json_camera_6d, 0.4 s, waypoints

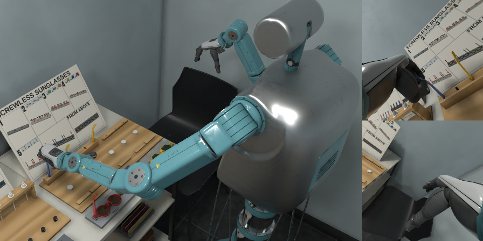R 109 -232 1752, -6 76 65, -72 -48 49, 96, tips 15 -12 123, 21 106 124, 4 106 125. L -484 149 1529, -47 46 75, 71 70 1, 0, tips 17 -35 106, 19 -54 108, 6 -44 72. Base. Camera 1264, 7 -76 -65
{"right": {"position": [0.109, -0.232, 1.752], "rotation": [-0.688, 0.438, -0.579, -0.723, -0.484, 0.492], "gripper": 0.096, "thumb": [0.015, -0.012, 0.123], "index": [0.021, 0.106, 0.124], "middle": [0.004, 0.106, 0.125]}, "left": {"position": [-0.484, 0.149, 1.529], "rotation": [0.526, -0.540, 0.657, 0.710, 0.704, 0.011], "gripper": 0.000, "thumb": [0.017, -0.035, 0.106], "index": [0.019, -0.054, 0.108], "middle": [0.006, -0.044, 0.072]}, "base": [0.000, 0.000, 0.000]}

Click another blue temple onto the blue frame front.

{"right": {"position": [0.109, -0.232, 1.752], "rotation": [-0.688, 0.438, -0.579, -0.723, -0.484, 0.492], "gripper": 0.096, "thumb": [0.015, -0.012, 0.123], "index": [0.021, 0.106, 0.124], "middle": [0.004, 0.106, 0.125]}, "left": {"position": [-0.482, 0.129, 1.511], "rotation": [0.526, -0.541, 0.657, 0.710, 0.704, 0.011], "gripper": 0.000, "thumb": [0.019, -0.039, 0.104], "index": [0.020, -0.050, 0.105], "middle": [0.006, -0.044, 0.067]}, "base": [0.000, 0.000, 0.000]}
